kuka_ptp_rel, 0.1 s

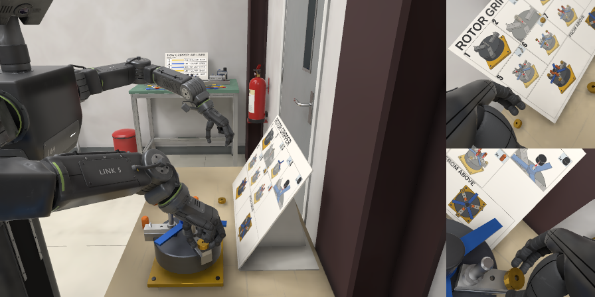R joints 101 63 -118 122 46 -56 75, 501 -234 116, 1 1 -100, 100 2 1, 25, tips 9 18 104, 20 55 105, 5 55 105, -8 36 47, -18 35 43. L joints 97 66 -104 111 72 -49 31, 534 247 161, -1 -1 -100, -93 37 1, 55, tips 13 -5 104, 20 -73 106, 6 -73 105, -8 -34 56, -18 -33 50. Torso joints 729. Base. Camera 535 -759 542, 1 93 -38, 100 -2 -1

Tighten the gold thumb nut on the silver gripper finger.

R: PTP_REL {A1 0.61, A2 0.07, A3 0.16, A4 0.07, A5 1.04, A6 -0.31, A7 -0.93}
R: GRIP(48.5)
R: SET_thumb({thumb_x 0.5, thumb_y -3.0, thumb_z -0.2})
R: SET_index({index_x 0.1, index_y 4.0, index_z -0.2})
R: SET_middle({middle_x 0.0, middle_y 4.5, middle_z -0.3})
R: SET_ring({ring_x 0.0, ring_y 0.7, ring_z 1.2})
R: SET_little({little_x 0.5, little_y -0.6, little_z 1.2})
L: PTP_REL {A1 -1.34, A2 -2.48, A3 -0.26, A4 -5.28, A5 1.69, A6 1.98, A7 -2.34}
L: GRIP(55.5)
